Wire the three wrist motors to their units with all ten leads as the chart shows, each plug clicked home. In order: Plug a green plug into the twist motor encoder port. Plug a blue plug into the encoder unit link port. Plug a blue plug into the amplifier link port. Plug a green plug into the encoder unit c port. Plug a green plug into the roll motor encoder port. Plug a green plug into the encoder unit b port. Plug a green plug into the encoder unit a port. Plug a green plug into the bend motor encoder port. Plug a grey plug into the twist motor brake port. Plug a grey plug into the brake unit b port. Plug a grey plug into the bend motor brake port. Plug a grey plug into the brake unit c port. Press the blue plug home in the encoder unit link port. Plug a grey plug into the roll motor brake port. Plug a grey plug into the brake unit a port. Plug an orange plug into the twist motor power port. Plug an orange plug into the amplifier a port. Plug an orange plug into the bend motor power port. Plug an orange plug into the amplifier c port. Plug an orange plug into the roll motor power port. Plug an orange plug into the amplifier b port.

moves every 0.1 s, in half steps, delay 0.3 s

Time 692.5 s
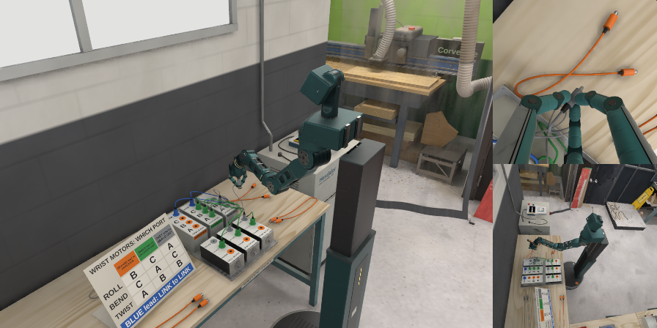C529 R479782704503598519592505460010t500484652i508505649m487508652e529736631

R458472487483504522500
R460474486484504520500
R458472487484502520500
R457472485483502522500
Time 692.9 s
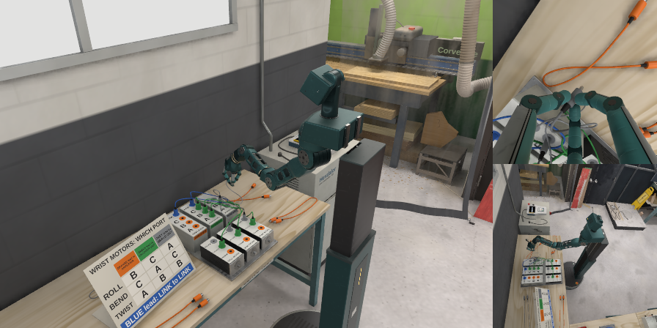C529 R469775701488599508589514458010t500484652i508505649m487508652e527732635

R458472483483502522500
R459474480481502523500
R459476480481502523500m505496498
R462480477482500520500
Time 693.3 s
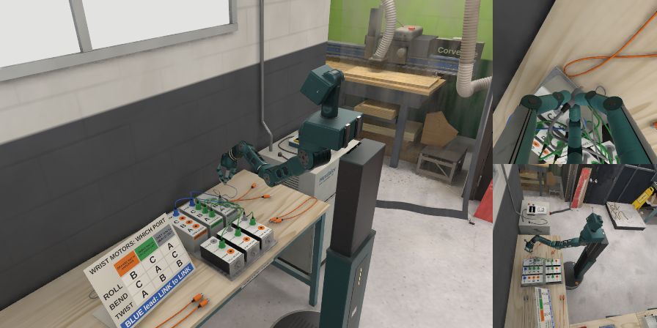C529 R460770698473596496586522453010t500484652i508505649m487508652e526729637

R464484471481500521500
R471492467481500521500
R476502462480500519500
R482510458480498519500
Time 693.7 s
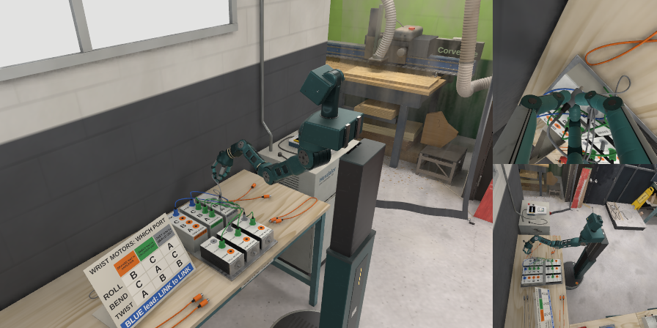C529 R451764693459590484581528449010t500484652i508505649m487508652e525727638

R489514457479498517500
R494514466484498513500m505496497
R497510477489498509500
hold
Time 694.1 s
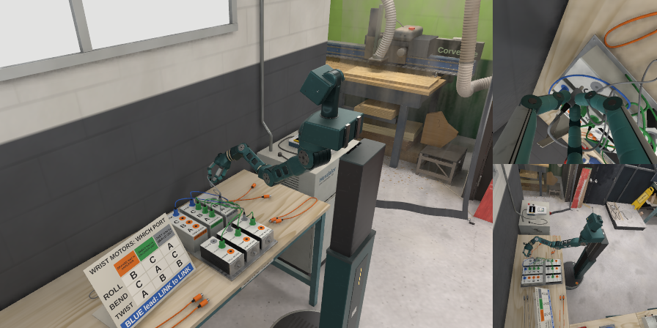C529 R445764685447580471577532445010t500484652i508505649m487508652e526729637

R501502497m505496497
R500500500m505496497
Rm504496497
Rm504496498
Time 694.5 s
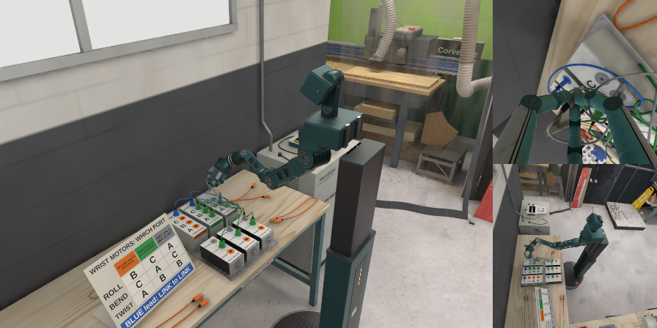C529 R444766679442573464576532443010t500484652i508505649m487508652e527732635

R500504500m504496498
R500510500498500501500t500504498m504496498
R502512499m504496498
R502512499498498501500i501500501m504496498
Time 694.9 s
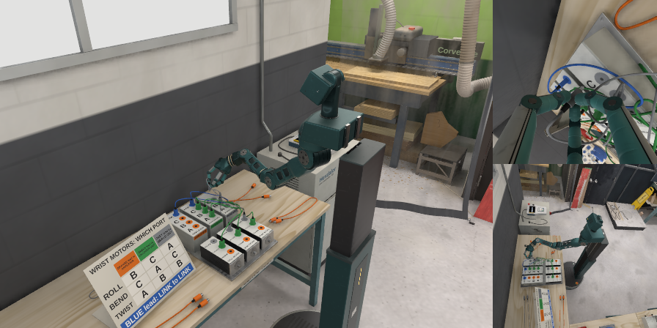C529 R444766679442573464576532443010t500484652i508505649m487508652e527732635

R502512499m504496498
R500512500m504496498
R500512500498500501500m504496498
R502512499m504496498
